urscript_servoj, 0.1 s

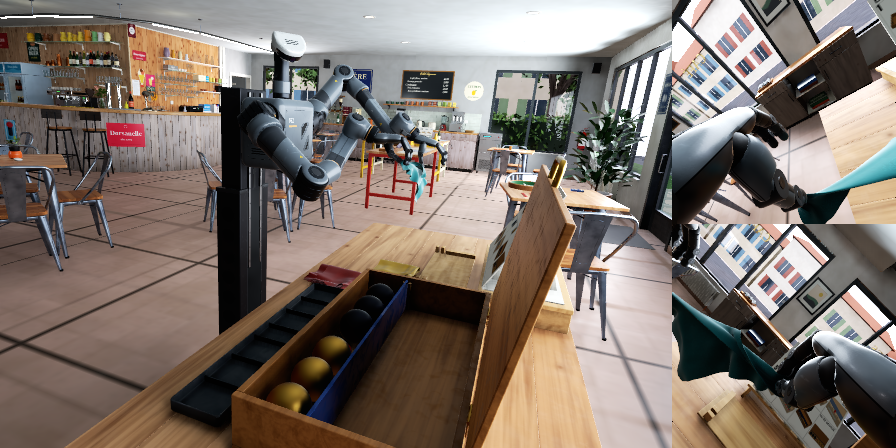R joints 48 23 -59 124 -7 -95 60, 516 65 326, 50 0 -87, 84 25 48, 0, tips 17 46 121, 25 59 125, 6 55 124, -13 51 121. L joints -13 135 -14 123 30 -22 112, 568 397 298, 24 5 -97, -94 -24 -25, 70, tips 17 -3 124, 28 -90 124, 6 -90 124, -16 -90 121. Torso joints 681. Base. Camera 848 -1445 495, -34 90 -26, 93 37 6
servoj([0.8388, 0.4000, -1.0344, 2.1658, -0.1213, -1.6633, 1.0405]) # right
rq_move(255) # right
set_thumb([0.017, 0.046, 0.121]) # right
set_index([0.025, 0.059, 0.125]) # right
set_middle([0.006, 0.055, 0.124]) # right
set_ring([-0.013, 0.051, 0.121]) # right
servoj([-0.2186, 2.3614, -0.2409, 2.1430, 0.5258, -0.3862, 1.9603]) # left
rq_move(69) # left
set_thumb([0.017, -0.003, 0.124]) # left
set_index([0.028, -0.090, 0.124]) # left
set_middle([0.006, -0.090, 0.124]) # left
set_ring([-0.016, -0.090, 0.121]) # left
set_torso([0.681])
set_base([0.000, 0.000, 0.0000])

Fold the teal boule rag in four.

servoj([0.8370, 0.4051, -1.0313, 2.1695, -0.1220, -1.6674, 1.0370]) # right
set_thumb([0.022, 0.072, 0.106]) # right
set_index([0.022, 0.036, 0.115]) # right
set_middle([0.006, 0.046, 0.119]) # right
servoj([-0.2179, 2.3529, -0.2472, 2.1353, 0.5111, -0.3807, 1.9489]) # left
rq_move(78) # left
set_thumb([0.007, -0.007, 0.123]) # left
set_index([0.027, -0.090, 0.124]) # left
set_middle([0.006, -0.090, 0.125]) # left
